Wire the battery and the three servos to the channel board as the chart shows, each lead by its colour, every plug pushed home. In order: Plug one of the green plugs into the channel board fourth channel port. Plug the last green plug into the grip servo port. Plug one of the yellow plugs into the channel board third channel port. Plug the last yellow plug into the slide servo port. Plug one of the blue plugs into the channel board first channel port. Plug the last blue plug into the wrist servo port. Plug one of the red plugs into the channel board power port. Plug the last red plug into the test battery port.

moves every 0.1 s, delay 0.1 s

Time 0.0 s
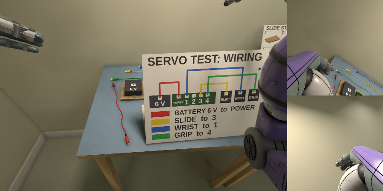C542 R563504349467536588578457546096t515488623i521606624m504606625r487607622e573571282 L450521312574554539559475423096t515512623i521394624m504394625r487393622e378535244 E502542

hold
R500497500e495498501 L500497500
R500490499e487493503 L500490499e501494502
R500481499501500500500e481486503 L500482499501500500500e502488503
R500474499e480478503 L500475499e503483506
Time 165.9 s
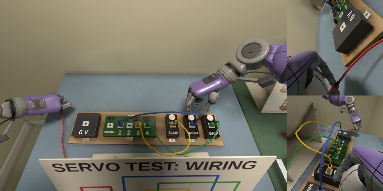C559 R546603295496591459400497503013t516527624i515568625m506544574r490540566e617532266 L417620310491589545404504473002t518466606i518442608m507455564r490458558e387564211 E500559

L480488535487494490500
L478488538486493489500
L477488539485493489500i501505498m500500501
L479487538485493489500t500496498m499500500r500500499
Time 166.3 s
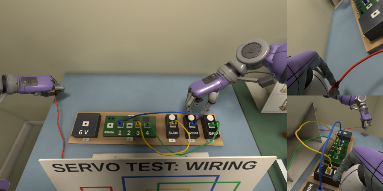C559 R547603295496591459400497503013t516527624i515568625m506544574r490540566e617532266 L408616324501596526408511463002t518466606i518442608m507455564r490458558e384563230 E500559

L486487531486493490500t500495498i501506497m500500499
L493487524486492490500t500494497
L503488511486492490500t500493497i501507496r500499499
L513490499486493490500t501492496i502508495m500499499
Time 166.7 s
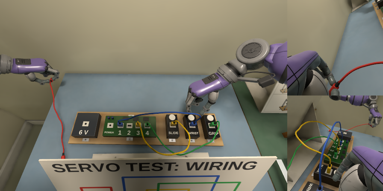C559 R547603295496591459400497503013t516527624i515568625m506544574r490540566e617532266 L404610335515599506414516451002t517466606i518443608m506455564r490458557e389564250 E500559

L525491487486493490500t500493497i501507496
L534491477486493490500t500496498i501505497
L539492471486493490500t500496499
L541492468486493490500t501495498m500501500
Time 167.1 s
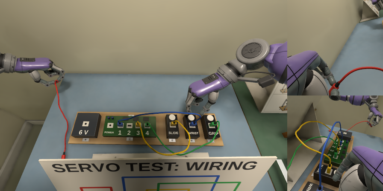C559 R547603295496591459400497503013t516527624i515568625m506544574r490540566e617532266 L416606327529595488422516439002t517466606i518443608m506454563r490457556e389565250 E500559

L542492467486493489500i501506497
L543492466486493489500t501494497i501506496
L543494466486494489500t501493497i502507496e495497477
L543495467486494489500t501492496i502508495e496497479
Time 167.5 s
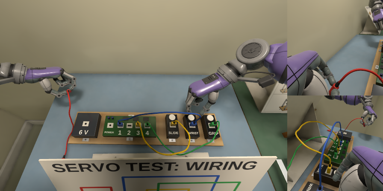C559 R547603295496591459400497503013t516527624i515568625m506544574r490540566e617532266 L435603313544586474431514429002t517466606i518443608m506455563r490457556e386565239 E500559

L543499468486493488500e499501480
L544503467485493488500
L543508469485493489500
L542514471486493489500
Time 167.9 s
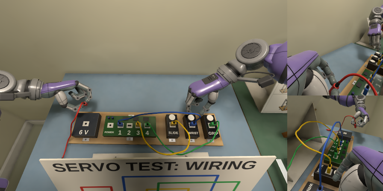C559 R547603295496591459400497503014t516527624i515568625m506544574r490540566e617532267 L453602299560571462440508420001t517466606i519443608m506455563r490457556e385565230 E500559

L537517475488494490500
L529518481490495492500t500495498i500506497m500499500
L520520487493497495500t500497499i500504498
L511520492496498498500m500500501r500501501
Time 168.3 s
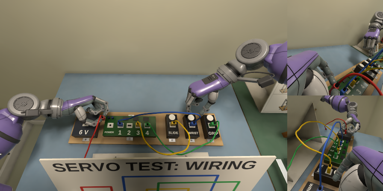C559 R547603295496591459400497503013t516527624i515568625m506544574r490540566e617532267 L468609289571555457448501415002t517466606i519443608m506455563r490457556e389571224 E500559

L505514496
Lm500501502
hold
hold
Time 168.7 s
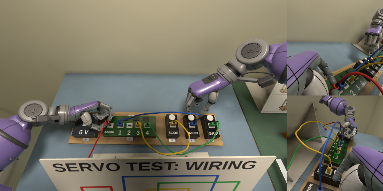C559 R547603295496591459400497503013t516527624i515568625m506544574r490540566e617532267 L470614288573553457449500414002t517466606i519443608m506456564r490458557e392574223 E500559

hold
L500500500500500499500
hold
L500502501498500498500
L500503502497500496500
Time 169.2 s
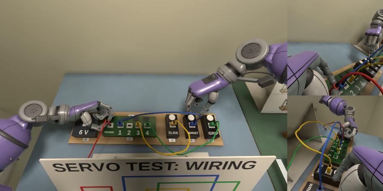C559 R547603295496591459400497503014t516527624i515568625m506544574r490540566e617532267 L470614288573553457449500414002t517466606i519443608m506456565r490458557e392575223 E500559

L501504502496500495500
L501504501497500496500
L500504500
L500504500
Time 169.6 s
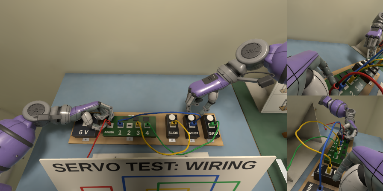C559 R547603295496591459400497503014t516527624i515568625m506544574r490540566e617532267 L471615288576546454449499414002t517466606i519443608m506456565r490458557e394577223 E500559

L500504500
L500504500
L500504500
L500504500501500502500
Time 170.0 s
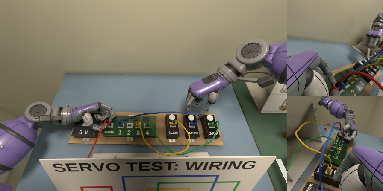C559 R547603295496591459400497503014t516527624i515568625m506544574r490540566e617532267 L471616288576546454449499414002t517466606i519443608m506456565r490458557e395578223 E500559

L500503500504500507500t501496498i501505497
L499501500506500511500t501495498i501506497m500500499
L499501500507500513500t500494498r500500499
L500501500507501513500t500493497i501507496m500499498r500499499
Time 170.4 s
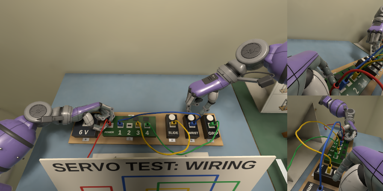C559 R546603295496591459400497503014t516527624i515568625m506544574r490540566e617532267 L470617288572555457449499414002t518466606i519443608m506456565r490458557e393576224 E500559

L500501500507501513500t500492497i501508496
L500500500507500511500i501508495
hold
hold
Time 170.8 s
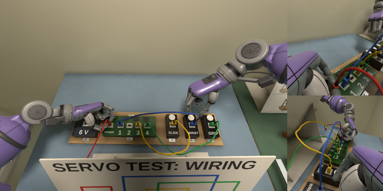C559 R546603295496591459400497503014t516527624i515568625m506544574r490540566e617532267 L470618289560571462448498414002t519466607i518443608m506455563r490457556e389571225 E500559

hold
hold
Lt499489495i502510494
Lt501483490i504516489m500501501r500501501
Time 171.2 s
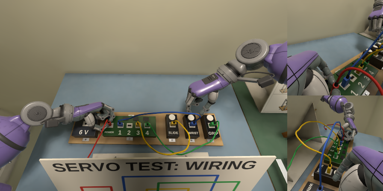C559 R546603295496591459400497503013t516527624i515568625m506544574r490540566e617532267 L470618288559572463448499414002t519466607i518443608m506455563r490457556e389571225 E500559

L499502500t502478486i505520485
L499504500r500500499
L498505499500503500500m500499499r500499499
L498506499500506500500t501478486
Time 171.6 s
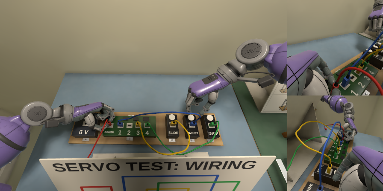C559 R546603295496591459400497503014t516527624i515568625m506544574r490540566e617532267 L470618289559572463448499414002t519466607i519443607m506456564r490457557e389571225 E500559

L498505500500502500500
L498504501500496501500
L499505500500492501500
L501505500500493500500e498497495
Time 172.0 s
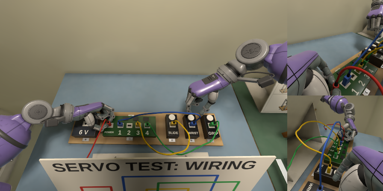C559 R546604295496591459400497503014t516527624i515568625m506544574r490540566e617532267 L470619289559572463447499415002t520466607i519443607m506455563r490457556e389571225 E500559

L501505499499498500500
L501505498499504500500
L500505498500508500500
L498505498500508500500
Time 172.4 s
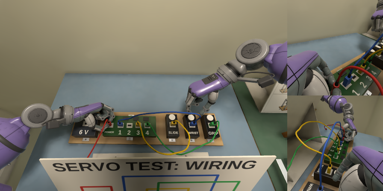C559 R546603295496591459400497503013t516527624i515568625m506544574r490540566e617532267 L470619289560572465450499413002t520466607i519443607m506455563r490457556e388570225 E500559

L498505499500502500500
L499506499499496500500
hold
L500505499
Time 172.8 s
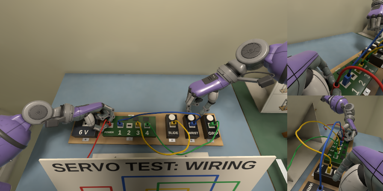C559 R546603295496591459400497503014t516527624i515568625m506544574r490540566e617532267 L470619289558572462446500416002t520466607i519443607m506455563r490457556e389571225 E500559

L500503499500500501500
L500502499t499477485i504519487
hold
L500501500
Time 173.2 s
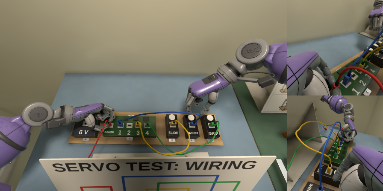C559 R546603295496591459400497503014t516527624i515568625m506544574r490540566e617532267 L470620289559572464448499414002t520466607i519443607m506455563r490457556e388571225 E500559

hold
hold
hold
hold
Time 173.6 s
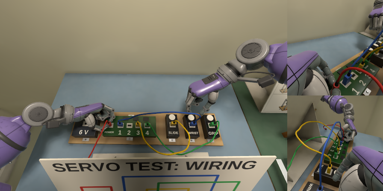C559 R547603295496591459400497503013t516527624i515568625m506544574r490540566e617532267 L470620289559572463448499414002t519466607i519443607m506455563r490457556e388570225 E500559

hold
hold
hold
hold
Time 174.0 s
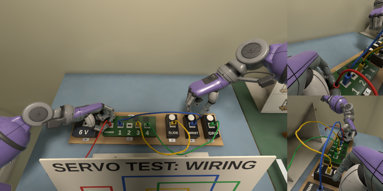C559 R547603295496591459400497503014t516527624i515568625m506544574r490540566e617532267 L470620289559572463448499414002t519466607i519443607m506455563r490457556e388571225 E500559

L500503500
L500505500
L500506500
L500506500
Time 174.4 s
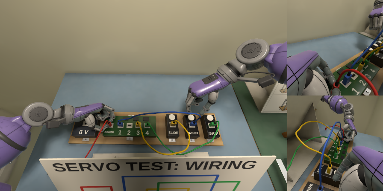C559 R547603295496591459400497503014t516527624i515568625m506544574r490540566e617532267 L470620289559572464448499414002t519466607i519443607m506455563r490457556e389571225 E500559

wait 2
L500504500
L500502500
hold
L501501500
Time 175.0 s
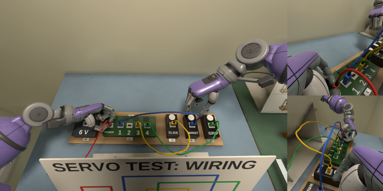C559 R546603295496591459400497503014t516527624i515568625m506544574r490540566e617532267 L470620289559572464448499414002t519465607i519443608m506455563r490457556e389571225 E500559

hold
hold
L500502500t499483489i503516489
Lt499494497i501506497
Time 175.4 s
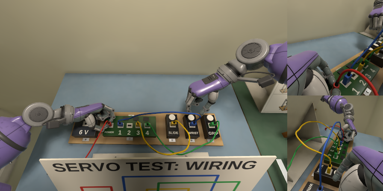C559 R547603295496591459400497503013t516527624i515568625m506544574r490540566e617532267 L470620289559572464448499414002t519465607i519443608m506455563r490457556e389571225 E500559

Lt500501500i500499500
Lt500502500
Lt500502500i499497500
Lt500503500
Lt500504500i499495500
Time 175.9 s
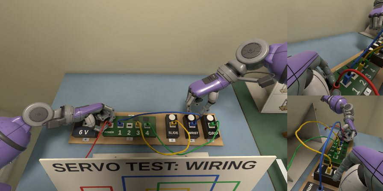C559 R547603295496591459400497503013t516527624i515568625m506544574r490540566e617532267 L470620289559572464448499414004t519467607i519443607m506455563r490457556e389571225 E500559

Lt500503500i499494501
Lt500501500
Li500496501
L500500500t500499500
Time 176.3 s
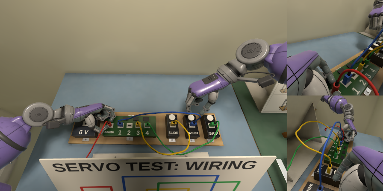C559 R547603295496591459400497503013t516527624i515568625m506544574r490540566e617532267 L470620288559572464448499415009t519471607i519439607m506455563r490457556e389571225 E500559

L498497502i500496502
L494494504
L490489506i499500500m500501502r500501502
L487487508t499500500i499502499m500501505r500501505
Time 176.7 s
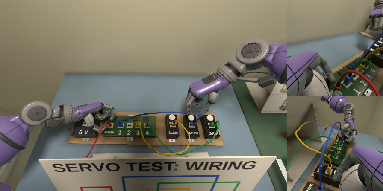C559 R546603295496591459400497503014t516527624i515568625m506544574r490540566e617532266 L469619289559572463448499414011t519470607i519435609m506455563r490457556e388570225 E500559

L484484510t499499500m500500506r500501505
L483485510m500500506r500501505
L489491507m500500505r500501505
L496496503m500501505r500502504
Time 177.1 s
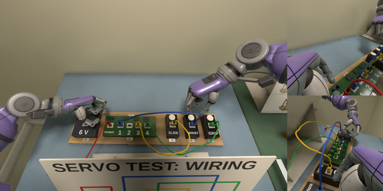C559 R547603295496591459400497503014t516527624i515568625m506544574r490540566e617532266 L462613293559572463448499415009t518470607i518436608m506455569r490458561e385565227 E500559

Lr500501503
hold
L500501500500499500500t500502500i500498500
L500499504503496501500
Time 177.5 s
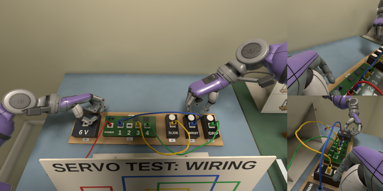C559 R547603295496591459400497503014t516527624i515568625m506544574r490540566e617532266 L461612294559572463448499414008t518469607i518436608m506457574r490460566e385565227 E500559

L499496508507492502500i500499500
L499495511510490503500
L500494512512489504500
L500493513513488504500
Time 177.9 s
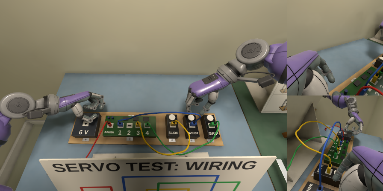C559 R547603295496591459400497503014t516527624i515568625m506544574r490540566e617532266 L461611297560576475457505410010t518471607i518435608m506456574r490460566e384563225 E500559

L500493513514488504500
L501493512516490504500
L501492510517492504500
L499493506518496504500
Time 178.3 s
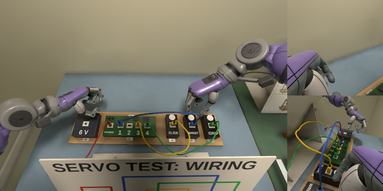C559 R547603295496591459400497503014t516527624i515568625m506544574r490540566e617532266 L461608303557582501471522407010t518471607i518435608m506456574r490460566e384563220 E500559

L499494502518500504500
L499495499518505503500
L499495496517508503500
L499497494516511503500
